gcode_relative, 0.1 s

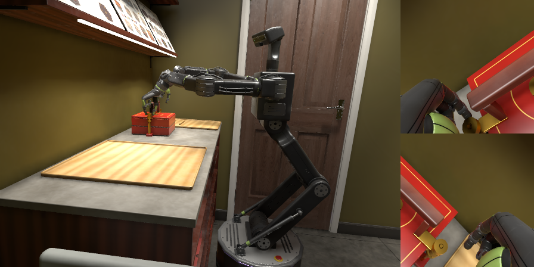R 667 -217 1032, 0 0 -100, 98 19 0, 22, tips 15 21 124, 16 73 125, 6 43 74, -10 40 66, -21 39 59. L 674 60 994, 0 0 -100, -100 -4 0, 11, tips 15 -29 124, 15 -66 125, 7 -44 64, -10 -41 57, -22 -41 52. Base. Camera 289 1425 1196, 7 -97 -22, -100 -8 4

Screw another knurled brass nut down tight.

T1 G91 G1 X0.0 Y0.0 Z0.0 A0.0 B0.0 C0.0 S22.5
T2 G91 G1 X0.0 Y0.0 Z0.0 A0.0 B0.0 C0.0 S0.0
T2 M100 (thumb) 0.5 1.3 0.3
T2 M100 (index) -0.1 -2.1 0.4
T2 M100 (middle) 0.0 0.6 1.1
